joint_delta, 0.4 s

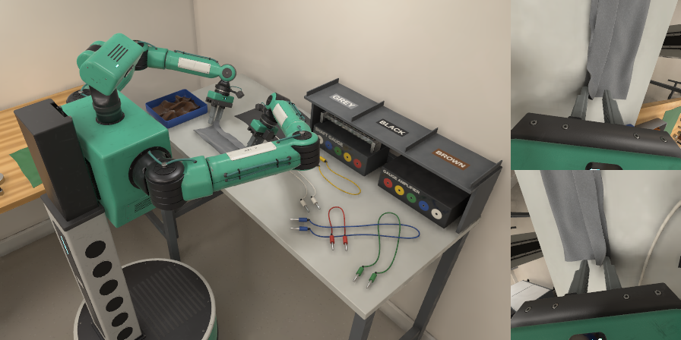R joints 91 23 -100 83 124 -87 -28, 545 -42 865, -50 17 -85, 86 -4 -51, 24. L joints 93 39 -103 87 120 -95 -44, 556 208 866, -51 -13 -85, -86 3 51, 24. Torso joints 543. Base. Camera -333 -1076 1891, 51 58 -64, 75 -66 0

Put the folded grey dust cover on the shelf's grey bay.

R511497505491495492499500 L509494506489497493499500 B500500500
